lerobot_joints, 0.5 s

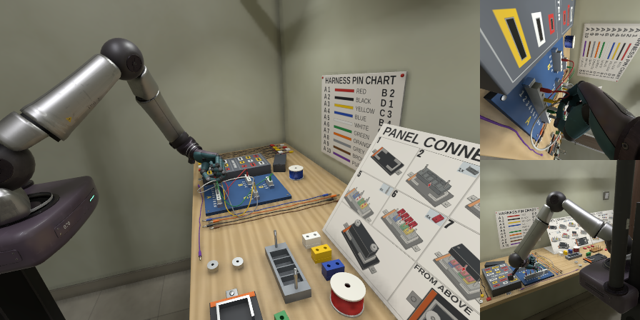R joints -35 59 21 89 -82 82 82, 488 223 65, 0 -79 -61, 100 0 1, 0, tips 17 40 106, 19 49 107, 7 43 70, -10 40 62, -21 40 56. Torso joints 663. Base. Camera 482 -495 405, 13 93 -35, 98 -18 -12
{"j1.pos": -35.0, "j2.pos": 58.6, "j3.pos": 21.5, "j4.pos": 89.2, "j5.pos": -81.7, "j6.pos": 82.4, "j7.pos": 82.1, "grip.pos": 0, "thumb_x.pos": 17.3, "thumb_y.pos": 40.3, "thumb_z.pos": 106.2, "index_x.pos": 19.5, "index_y.pos": 49.5, "index_z.pos": 107.2, "middle_x.pos": 6.6, "middle_y.pos": 43.3, "middle_z.pos": 69.8, "ring_x.pos": -10.0, "ring_y.pos": 40.1, "ring_z.pos": 61.8, "little_x.pos": -20.8, "little_y.pos": 39.9, "little_z.pos": 55.5, "t1.pos": 662.7, "forward.pos": 0.0, "left.pos": 0.0, "turn_left.pos": 0.0}

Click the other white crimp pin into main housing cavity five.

{"j1.pos": -35.5, "j2.pos": 60.5, "j3.pos": 21.0, "j4.pos": 89.2, "j5.pos": -82.3, "j6.pos": 81.4, "j7.pos": 83.6, "grip.pos": 0, "thumb_x.pos": 17.8, "thumb_y.pos": 44.1, "thumb_z.pos": 104.1, "index_x.pos": 20.4, "index_y.pos": 45.4, "index_z.pos": 105.1, "middle_x.pos": 6.7, "middle_y.pos": 44.3, "middle_z.pos": 66.6, "ring_x.pos": -9.9, "ring_y.pos": 41.5, "ring_z.pos": 59.5, "little_x.pos": -20.9, "little_y.pos": 39.8, "little_z.pos": 53.6, "t1.pos": 662.3, "forward.pos": 0.0, "left.pos": 0.0, "turn_left.pos": 0.0}
